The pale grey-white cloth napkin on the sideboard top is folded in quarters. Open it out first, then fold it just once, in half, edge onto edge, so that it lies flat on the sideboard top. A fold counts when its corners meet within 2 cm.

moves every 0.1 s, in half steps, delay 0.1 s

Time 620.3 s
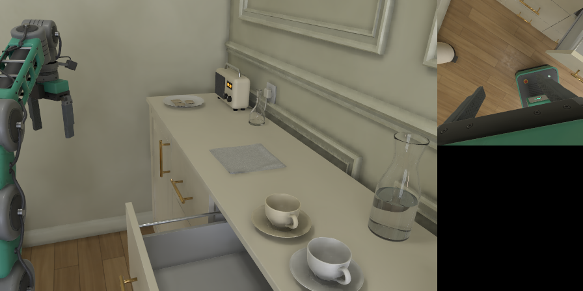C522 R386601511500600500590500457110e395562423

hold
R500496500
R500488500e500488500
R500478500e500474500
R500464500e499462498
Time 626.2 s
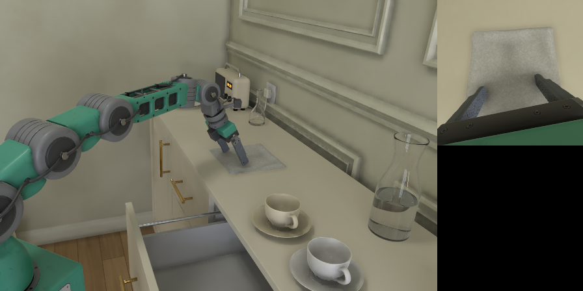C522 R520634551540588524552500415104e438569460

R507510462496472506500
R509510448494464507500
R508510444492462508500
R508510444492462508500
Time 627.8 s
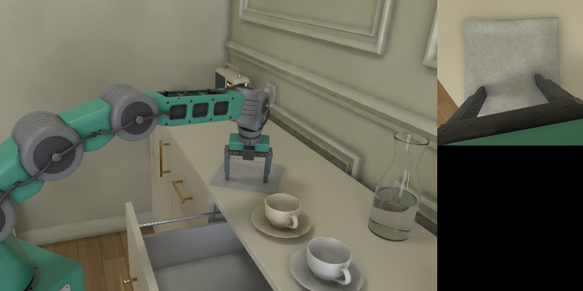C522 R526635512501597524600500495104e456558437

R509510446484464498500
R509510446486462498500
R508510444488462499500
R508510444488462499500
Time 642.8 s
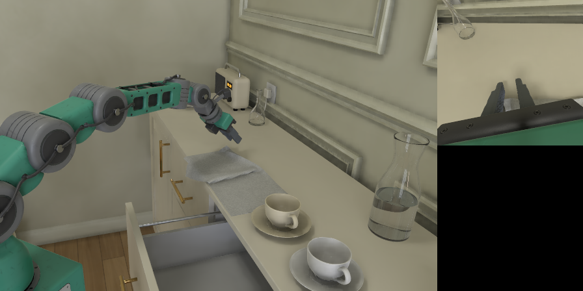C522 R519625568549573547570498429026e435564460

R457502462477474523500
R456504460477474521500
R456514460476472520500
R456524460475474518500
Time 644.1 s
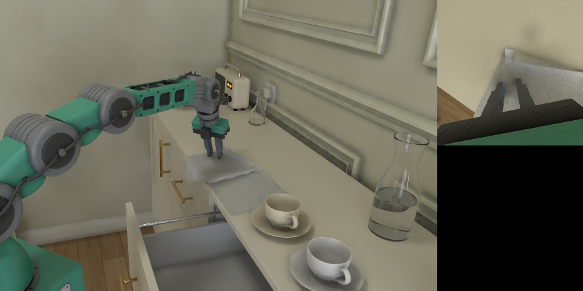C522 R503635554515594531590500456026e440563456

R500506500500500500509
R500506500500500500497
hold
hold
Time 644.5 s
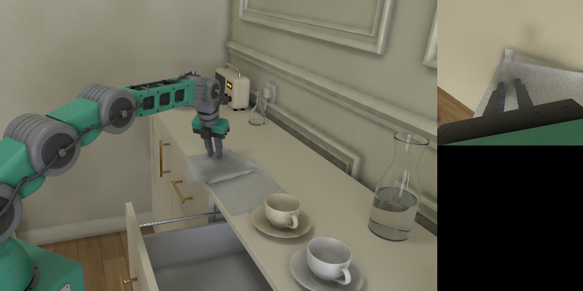C522 R503635554515594531590500456025e440563456

hold
hold
R500506500500500500497
hold
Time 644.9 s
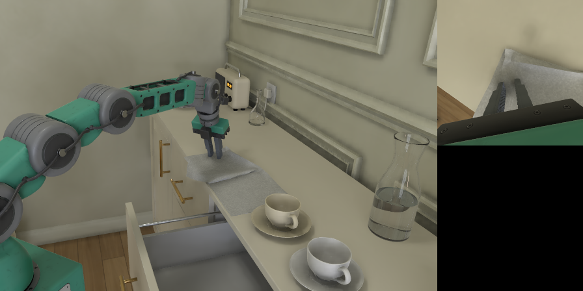C522 R503635554515594531590500456019e441563456

R499506498498500501497
hold
R500506500500500500497
hold
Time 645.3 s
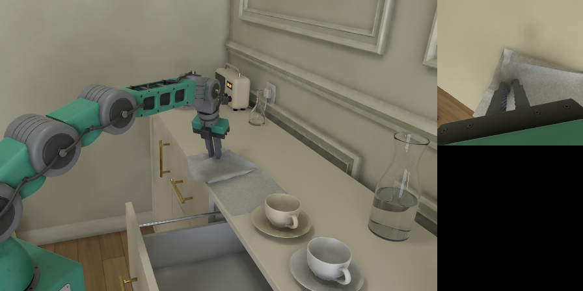C522 R503635554515594531590500456013e441563456

R500506500500500500497
hold
R500506500498500501497
hold
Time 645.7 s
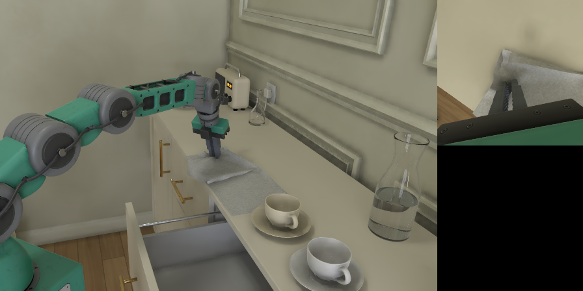C522 R503635554515594531590500456006e440563456

R500506500500500500497
hold
hold
R504496505502504499500
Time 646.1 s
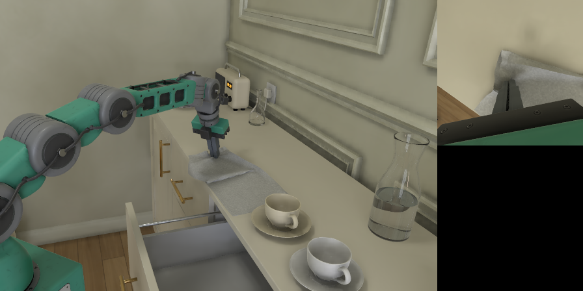C522 R503635554515594531590500456002e441563456

R511486510505508498500
R520482520510514493509
R524484524514518492500
R517492519510514493500
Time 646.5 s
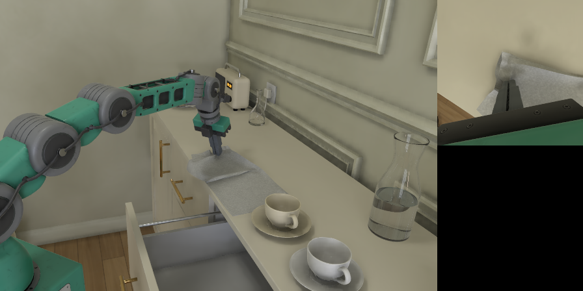C522 R506632557520592534587500450002e440563456

hold
hold
hold
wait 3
R504482505504504498500
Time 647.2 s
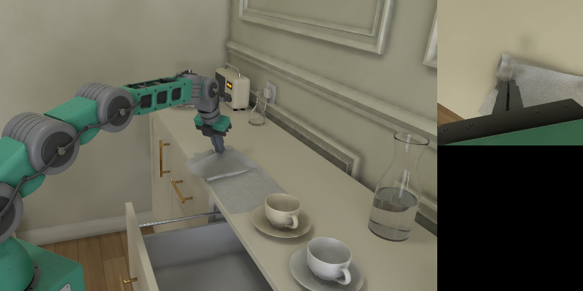C522 R507632558523590536584500446002e439562457

R509466509505506498500
R508468508504506498500
hold
hold
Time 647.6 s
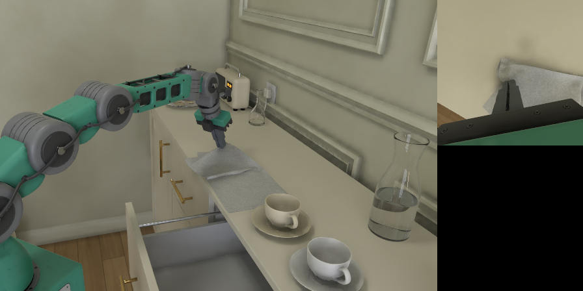C522 R508627559525589537583500444002e439562457

hold
R497512499502484499507
R494522501504468498500
R493528499504462498500
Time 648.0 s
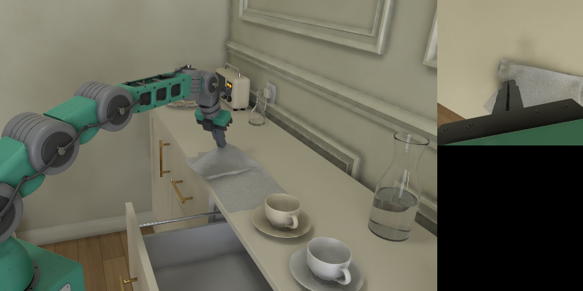C522 R508627560525589538583500444002e439561457

R493526499502462499500
R493526499500466500500
R494524496501470502512
R494514501501482502500
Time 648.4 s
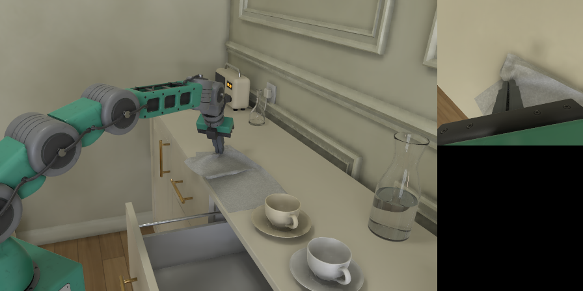C522 R507633559515588544595499469002e443563454

R495506502500492500524
R494506505
R492506506500500500521
R494506505
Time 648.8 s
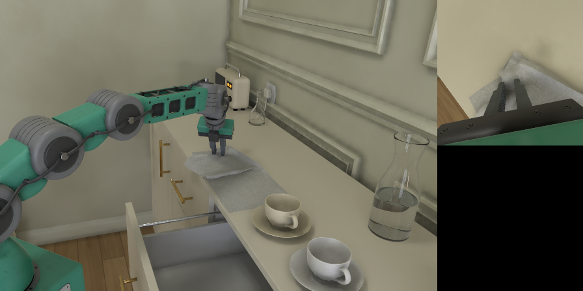C522 R506634560511588546598499478024e445565454

R491506504498500501513
R493506503
R494506505
hold
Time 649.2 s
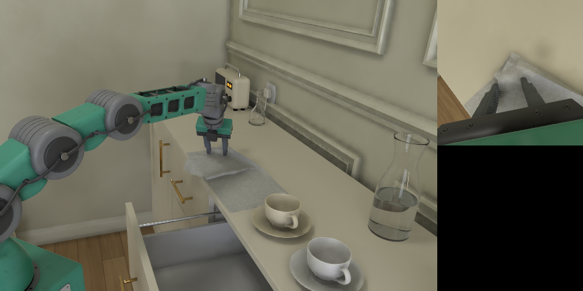C522 R505634561511588546598500478046e445565454

R496502502
R498488501500502500500
R499470498
R500448491500506500500
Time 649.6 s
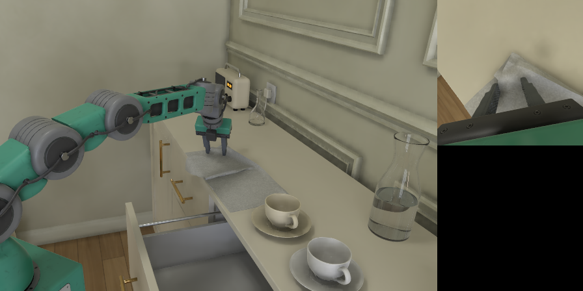C522 R504634561511588546598500478046e444565454

R499440483500510500500
R499456487500508500500
hold
hold
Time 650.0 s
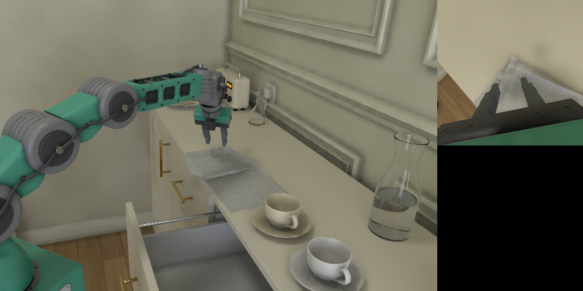C522 R504624559513588546596500473046e442558452

hold
hold
R524502505512494497497
R548504509524486496496
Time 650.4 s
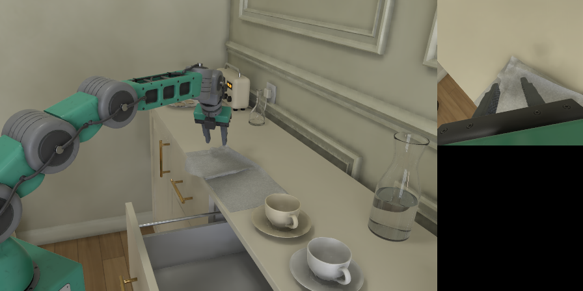C522 R504624559513588545596500473046e442558452

R562510507531482495500
R561516510531480495500
R551526510526484495500
R540538506521488497500
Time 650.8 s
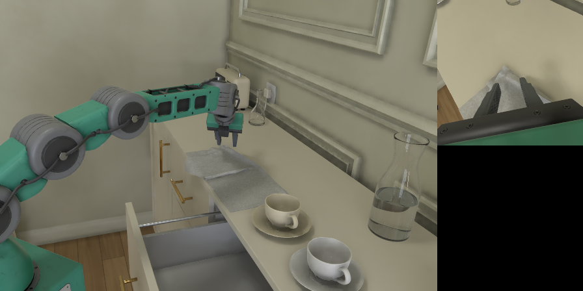C522 R514625561510578561599500484042e450564448

R521538504513492499500
R509530500
R503516501
R500510500
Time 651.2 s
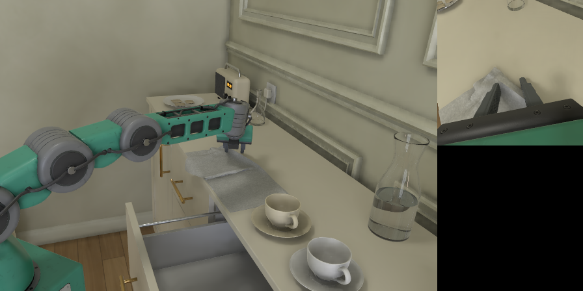C522 R519632561507572569600500490042e455574447

hold
R498500501500500500497
R500498500500500500496
R500500500500500500508
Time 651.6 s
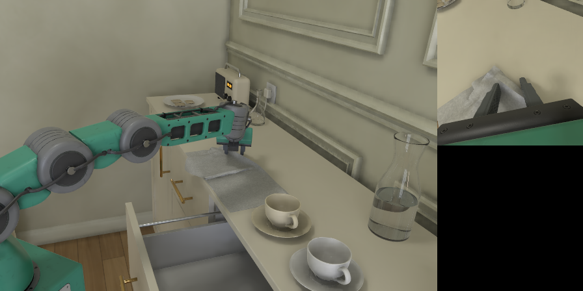C522 R519634561507572569599500490042e455575447

hold
R500500500500500500497
hold
hold
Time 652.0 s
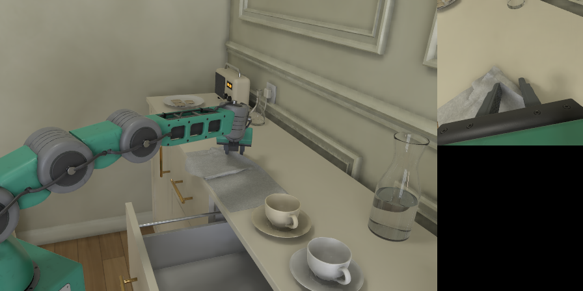C522 R519634561507572569599500490040e456575447

hold
R500500500500500500497
hold
R500500500500500500497
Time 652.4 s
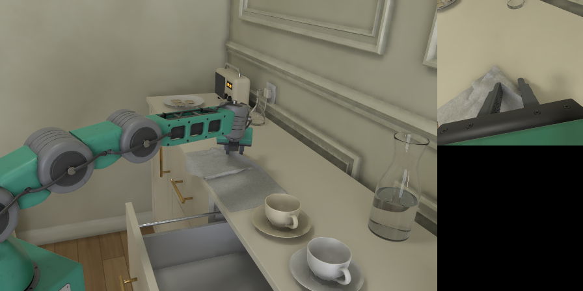C522 R519634561507572569599500490035e456575447

hold
R500500500500500500497
hold
R500500500500500500497
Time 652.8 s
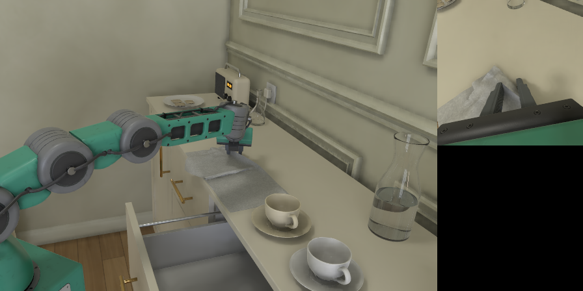C522 R519634561507572569599500490029e456575447

hold
R500500500500500500497
hold
R500500500500500500497
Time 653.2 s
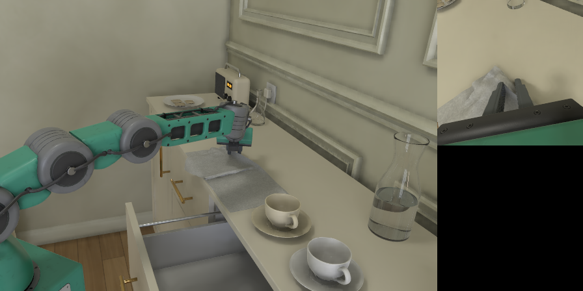C522 R519634561507572569599500490023e456575447

hold
R499500498500500500497
hold
R500498500500502500497
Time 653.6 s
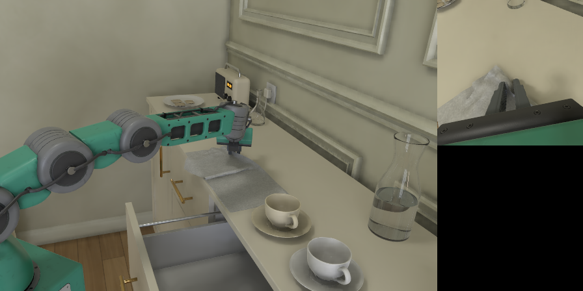C522 R519634561507572569599500490017e456575447

hold
R498500501500500500497
R500500500
R500500500500500500497
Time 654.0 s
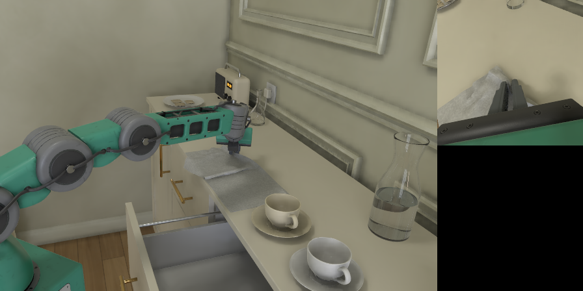C522 R519634561507572569599500489011e455574447

hold
R500500500500500500497
R500500500
R503500501
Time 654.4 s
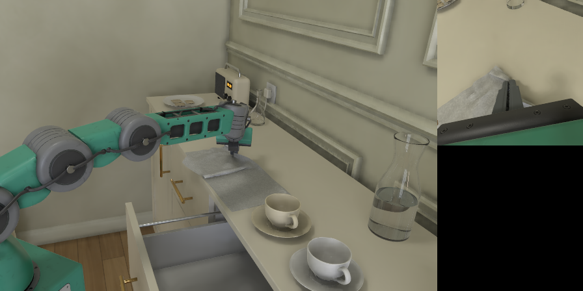C522 R519634561507572569599500489002e455574447

R510494507502506499500
R518490512504512500500
R523488516506518499500
R527496516505520498500
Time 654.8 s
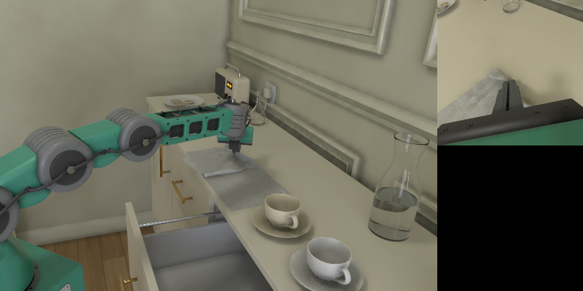C522 R521632563510571570599500486002e455574448

R526502519505520498500
R523504516504518498500
R516504511
R508502503502504499500
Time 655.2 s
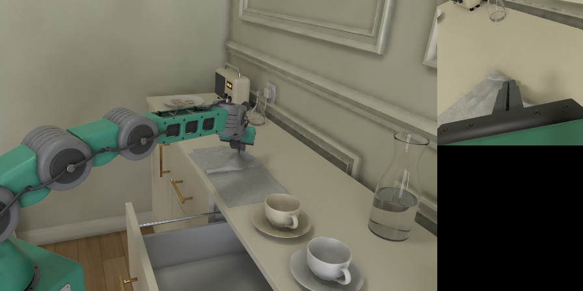C522 R527632566521569570596500472002e453575449

hold
hold
hold
hold
R500500500500500500524
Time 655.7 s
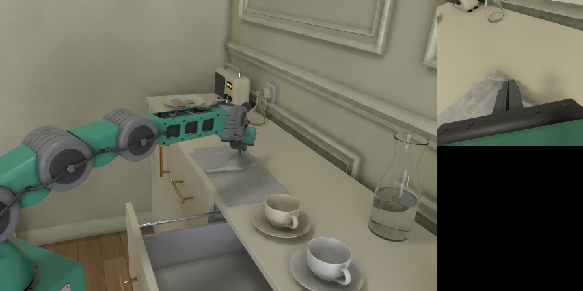C522 R527633566521568570596500471002e453575450

hold
hold
hold
hold
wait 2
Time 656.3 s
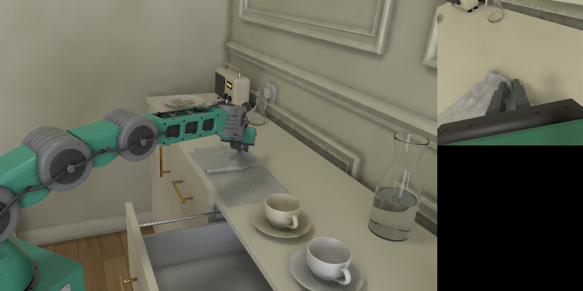C522 R527633566521568570596500471021e453575450

hold
R500484500
R499460498498500501500
R496444486490498498500
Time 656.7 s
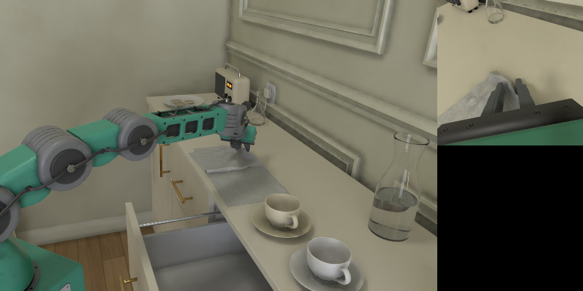C522 R527631566521568570596500471026e453575450

R492452467479496492500
R489466450469492490500
R487478442465490489500
R488486439463488490500
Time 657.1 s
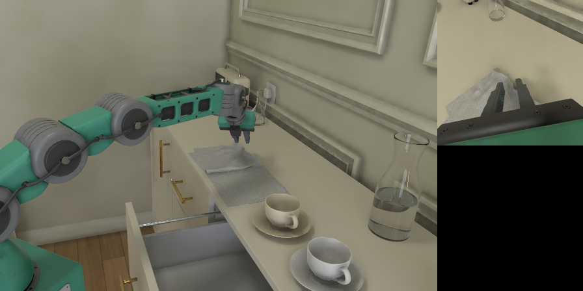C522 R526622559523577560596491475026e451566449

R484490435464488492500
R483494429464486494500
R481500419466482498500
R480502410467478504500
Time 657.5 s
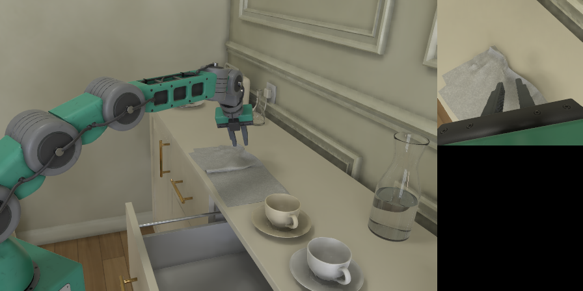C522 R523620546522588542598481488026e447557448

R480504406469476509500
R480506406473476514500
R477508405475474518500
R479508398478472519500
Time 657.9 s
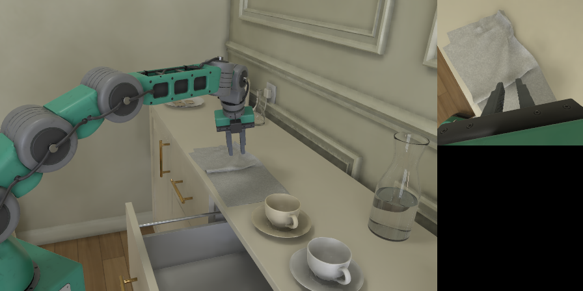C522 R519620530512595529599486505026e447551443

R480512391482472519500
R481512393487472515494
R483514398493472510500
R485520404498474505500
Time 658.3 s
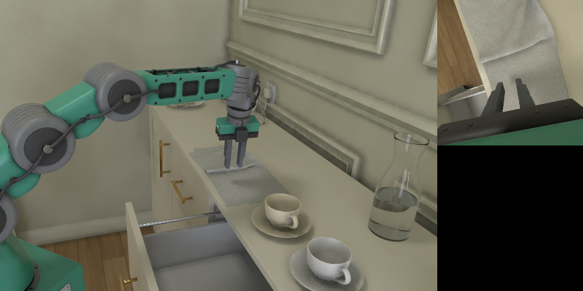C522 R515622507496598517596499528026e451547435

R490526408500476504500
R494530413501478502500
R496532417503478501500
R497524434504484500500
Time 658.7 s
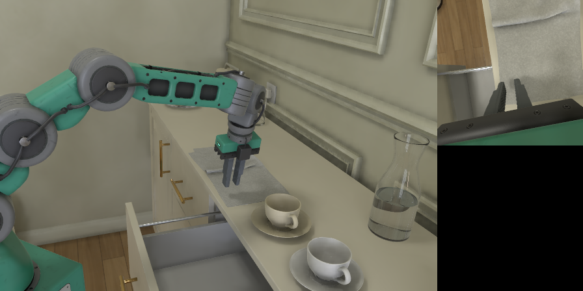C522 R513627490491598517591501542020e448539426

R497512464503492501500
R500504491
hold
hold
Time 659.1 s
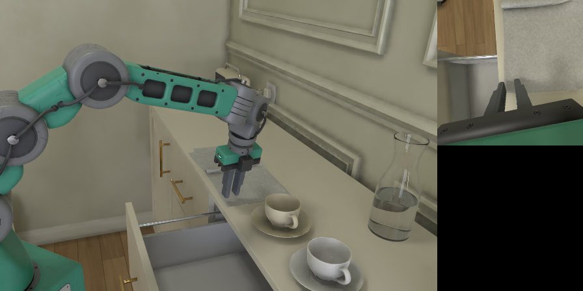C522 R512630482490598519588500548020e446536421

R500516500
R500532500
R499534498
R500522500
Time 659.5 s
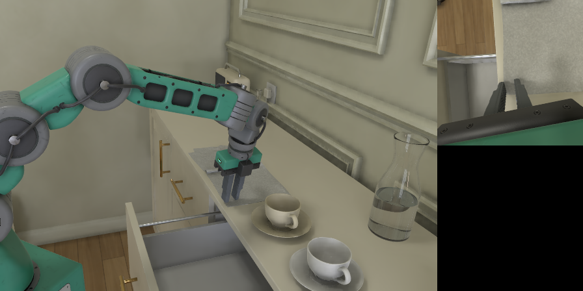C522 R512634482489598518588500548020e447537421

hold
R500506500500500500497
hold
hold
R500506500500500500496
